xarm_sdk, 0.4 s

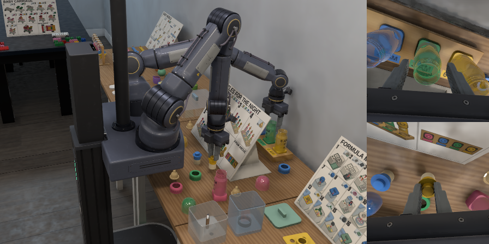R 305 -115 87, 0 0 -100, 35 -94 0, 20. L 643 -2 112, 0 0 -100, 25 -97 0, 62. Base. Camera -307 -1322 954, 32 82 -47, 93 -35 3
right.set_servo_cartesian([305.5, -114.6, 87.3, -180.0, -0.1, 20.4])
right.set_gripper_position(151)
left.set_servo_cartesian([642.8, -2.0, 111.9, -179.9, 0.0, 14.2])
left.set_gripper_position(480)
base.move(0.0, 0.0, 0.0)

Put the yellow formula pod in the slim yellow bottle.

right.set_servo_cartesian([304.6, -116.1, 111.7, -180.0, 0.0, 20.4])
right.set_gripper_position(105)
left.set_servo_cartesian([641.9, -0.9, 149.8, -179.9, 0.0, 14.2])
base.move(-0.1, 0.0, 0.0)
